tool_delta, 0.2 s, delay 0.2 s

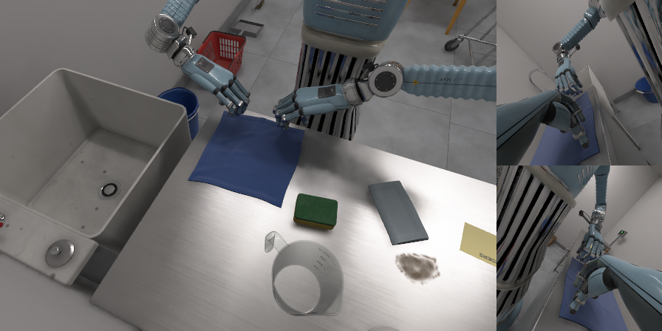R -63 599 582, 4 100 -3, 88 -5 -47, 35, tips 16 63 127, 25 115 127, 6 115 127, -11 116 122, -28 118 106. L 122 600 519, -6 100 0, 99 6 -14, 34, tips 16 -64 127, 25 -114 127, 6 -115 127, -11 -115 122, -28 -118 106. Camera 1011, -1 85 53, 100 2 0

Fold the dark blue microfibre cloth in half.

R500499525500501501499t500500500i500500501m500500501r500500500l500500500 L498503523499500501499t500500500i500500500m500500500r500500500l500500500
